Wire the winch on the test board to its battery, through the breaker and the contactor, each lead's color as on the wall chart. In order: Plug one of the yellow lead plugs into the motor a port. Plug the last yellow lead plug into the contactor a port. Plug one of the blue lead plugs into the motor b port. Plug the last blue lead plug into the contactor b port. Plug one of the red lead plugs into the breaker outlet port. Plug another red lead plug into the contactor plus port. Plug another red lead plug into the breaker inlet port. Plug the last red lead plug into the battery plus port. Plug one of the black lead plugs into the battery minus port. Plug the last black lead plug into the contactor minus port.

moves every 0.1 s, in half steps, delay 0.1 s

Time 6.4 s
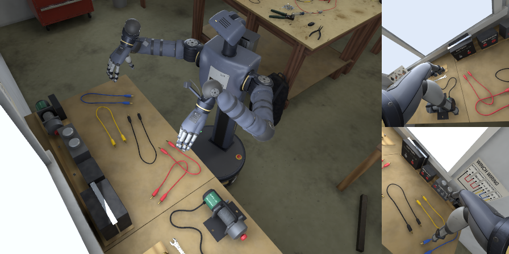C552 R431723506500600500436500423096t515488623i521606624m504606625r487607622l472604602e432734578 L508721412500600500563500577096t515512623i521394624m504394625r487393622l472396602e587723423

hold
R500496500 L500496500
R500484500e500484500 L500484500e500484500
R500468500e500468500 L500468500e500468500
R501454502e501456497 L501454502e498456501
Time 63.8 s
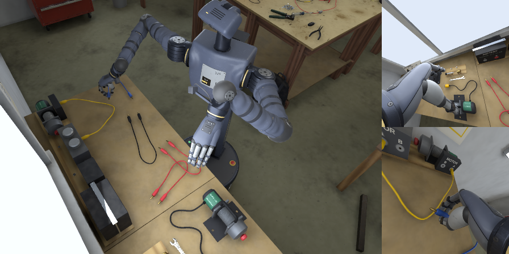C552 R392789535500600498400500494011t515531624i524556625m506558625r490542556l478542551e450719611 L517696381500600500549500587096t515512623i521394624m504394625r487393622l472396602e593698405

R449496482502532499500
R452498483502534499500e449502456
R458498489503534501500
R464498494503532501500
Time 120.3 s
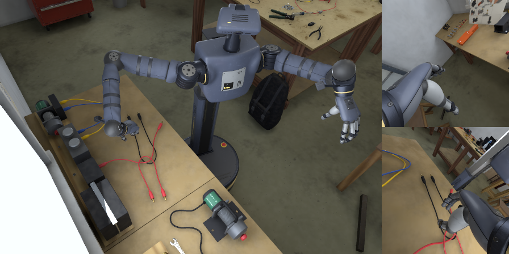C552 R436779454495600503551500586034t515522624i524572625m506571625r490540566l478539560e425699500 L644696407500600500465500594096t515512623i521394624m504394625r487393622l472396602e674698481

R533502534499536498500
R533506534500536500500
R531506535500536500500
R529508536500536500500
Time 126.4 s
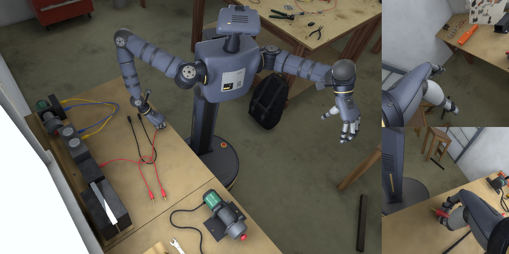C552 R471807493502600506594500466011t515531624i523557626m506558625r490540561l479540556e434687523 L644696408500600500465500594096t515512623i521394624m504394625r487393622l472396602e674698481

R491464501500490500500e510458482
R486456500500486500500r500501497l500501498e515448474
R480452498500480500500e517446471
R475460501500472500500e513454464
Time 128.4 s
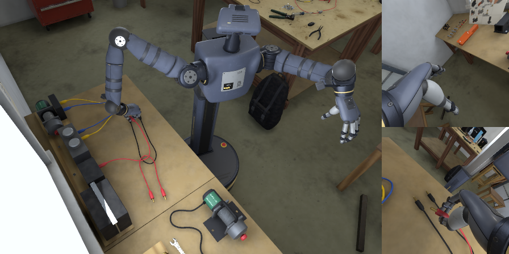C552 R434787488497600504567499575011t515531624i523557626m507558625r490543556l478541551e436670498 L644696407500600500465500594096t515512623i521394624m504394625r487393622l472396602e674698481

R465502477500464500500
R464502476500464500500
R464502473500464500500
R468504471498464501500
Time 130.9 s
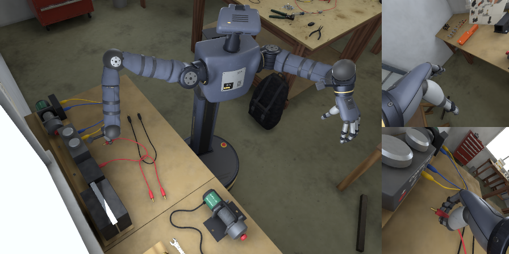C552 R408796457500600500450500587011t515531624i523557626m507557625r490543556l478541551e431683479 L644696408500600500465500594096t515512623i521394624m504394625r487393622l472396602e674698481

R469500477498492504500e496512500
R467498473496490505500
R467500473498492504500
R468500475498494501500
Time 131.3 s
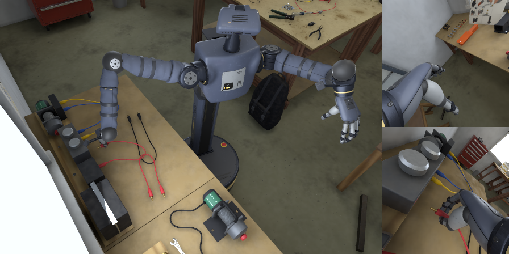C552 R401796451497600499445500583011t515531624i523557626m507557625r490543556l478541551e430685479 L644696408500600500465500594096t515512623i521394624m504394625r487393622l472396602e674698481

R469500477498494501500
R477500482
R486500490
hold
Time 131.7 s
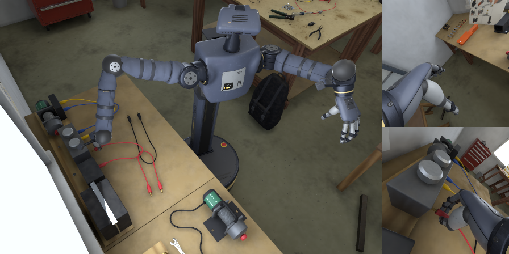C552 R395796447497600498442500582011t515531624i523557626m507557625r490543556l478541551e429688477 L644696407500600500465500594096t515512623i521394624m504394625r487393622l472396602e674698481

hold
hold
hold
hold
R496498498
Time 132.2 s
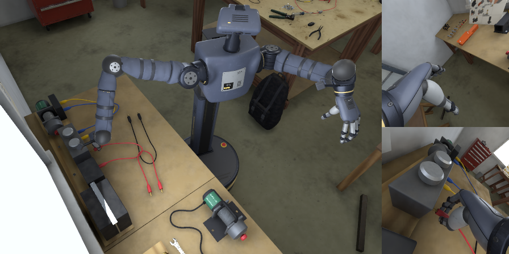C552 R395796447496600498442500582011t515531624i523557626m507557625r490543556l478541551e429688477 L644696408500600500465500594096t515512623i521394624m504394625r487393622l472396602e674698481

R495498496
R494500494
R492500495
R493500497
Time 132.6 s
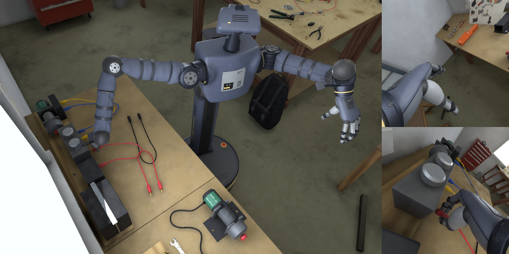C552 R394796446496600498442500582011t515531624i523557626m507557625r490543556l478541551e429688476 L644696408500600500465500594096t515512623i521394624m504394625r487393622l472396602e674698481

R496500498
hold
R500500500
R500500500
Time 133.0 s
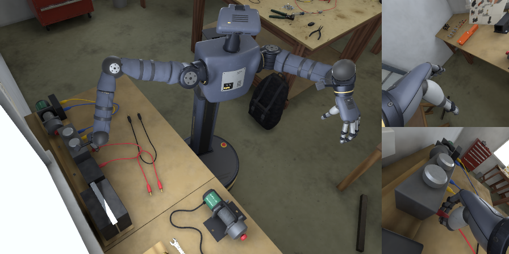C552 R393796445496600498442500582011t515531624i523557626m507557625r490543556l478541551e429689476 L644696408500600500465500594096t515512623i521394624m504394625r487393622l472396602e674698481

hold
hold
hold
R497498499t501518494i499490496m499493497
R496498498498500501500t503528489i497485494m499488495
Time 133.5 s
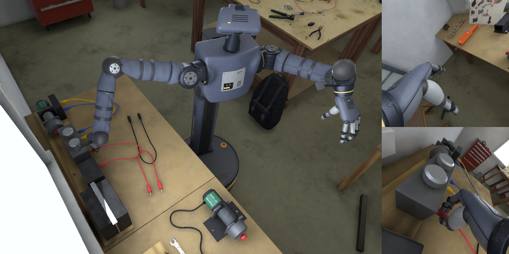C552 R393796445496600498442500582011t515531624i523557626m507557625r490543556l478541551e429689476 L644696408500600500465500594096t515512623i521394624m504394625r487393622l472396602e674698481

R492500495496502500500t503530487i497484493m499487494
R491500494493504500500t504532487i497483493m499486494
R491500496488506500500
R489502497487506501500m499486493
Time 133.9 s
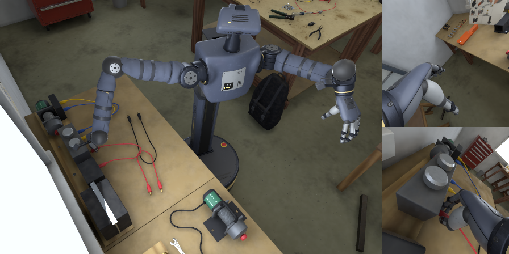C552 R392796445496600494444503583010t514532624i525556626m506557625r490543556l478541551e429689476 L645696408500600500465500594096t515512623i521394624m504394625r487393622l472396602e674698481

R490500495490504504500
R490498492496504505500
R489498490504502507500
R490498487509500511500
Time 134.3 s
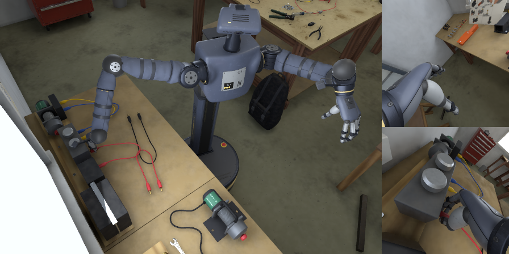C552 R391796444494599490447505585010t513531624i526555625m507557625r490543556l478541551e429689477 L645696408500600500465500594096t515512623i521394624m504394625r487393622l472396602e674698481

R489496486512500511500t507532486i494485493m498485493
R489496486511500510500
R487498487
R485500491496498500500
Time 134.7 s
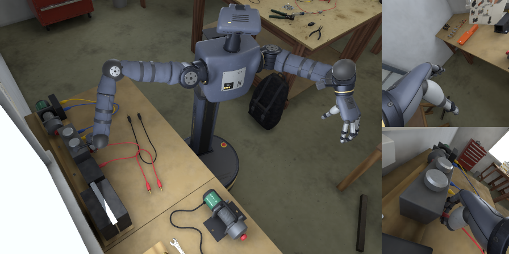C552 R390796443488599499447495585010t512532624i524556626m506557625r490543556l478541551e429692474 L645696408500600500465500594096t515512623i521394624m504394625r487393622l472396602e674698481

R485498491492498498500
R486500492492500498500t510532486i497483492
R489500493
hold
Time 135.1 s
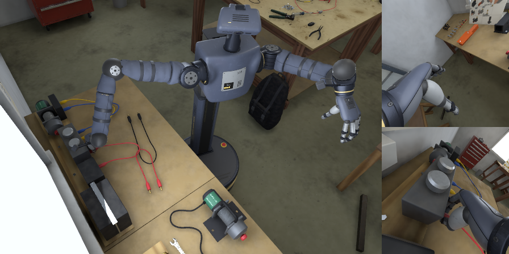C552 R389796443490599495447499585010t513531624i526555625m506557625r490543556l478541551e429691474 L645696408500600500465500594096t515512623i521394624m504394625r487393622l472396602e674698481

hold
R493500493
R495500496
R498500497
R499500498
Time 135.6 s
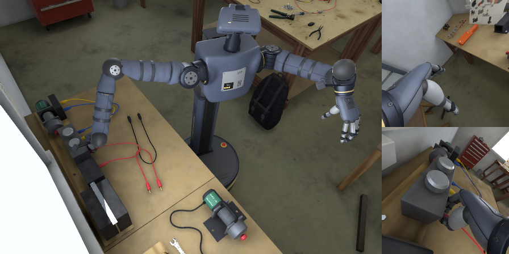C552 R389796443490599495447499585010t514531624i528555625m507557625r490543556l478541551e429691475 L645696408500600500465500594096t515512623i521394624m504394625r487393622l472396602e674698481

R500500500t509533485
R503500501
hold
hold
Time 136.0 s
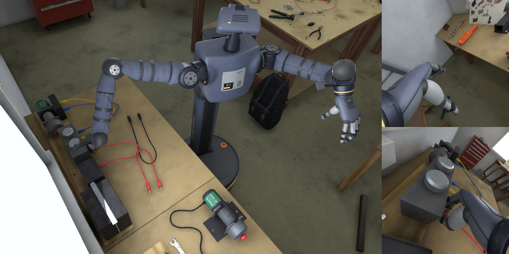C552 R390796443490599494447499585010t515531624i528555625m507557625r490543556l478541551e429690475 L644696408500600500465500594096t515512623i521394624m504394625r487393622l472396602e674698481

Rt509532486i492482492m498485492
hold
Rt507525491i492485493m499489494
Rt501509498i496495498m502496498
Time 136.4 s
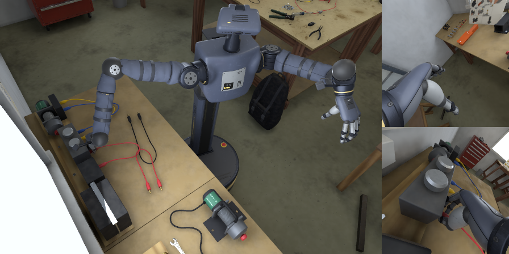C552 R390796444490599494447499585010t517531624i530555625m504556625r490543556l478541551e429690475 L645696408500600500465500594096t515512623i521394624m504394625r487393622l472396602e674698481

Rt499499500i499501500m502501500
Rt499498500i501502500m501502500
Rt499497500i501503500m501503500
Rt500497500i501504500m500504500
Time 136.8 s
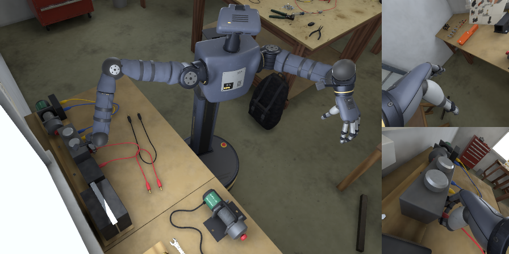C552 R390796443490599494447499585015t515528625i528557626m506559625r490543556l478541551e429690475 L644696408500600500465500594096t515512623i521394624m504394625r487393622l472396602e674698481

Rt500490500i499514500m500512500r500498504l500500503
Rt500494500i497513500r500499504l500499503
Rt500497500i497509500r500498507l501498506
Ri497503500l500499504
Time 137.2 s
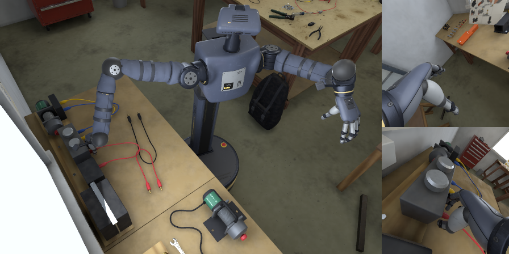C552 R390796443490599494447499585034t515521625i527570626m507570625r490542559l478541554e429690475 L644696408500600500465500594096t515512623i521394624m504394625r487393622l472396602e674698481

Ri498500500r500500503l500500503
Rr500500502l500500502
Rr500500502
hold
R500498500r500500502l500500501
R501492502
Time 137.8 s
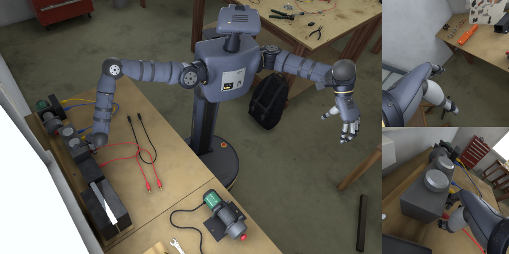C552 R390796443490599494447499585034t515522625i524571626m507571625r490541565l478540558e429690475 L644696408500600500465500594096t515512623i521394624m504394625r487393622l472396602e674698481

R501484502
R504474502l501499501
R507466503
R508464505
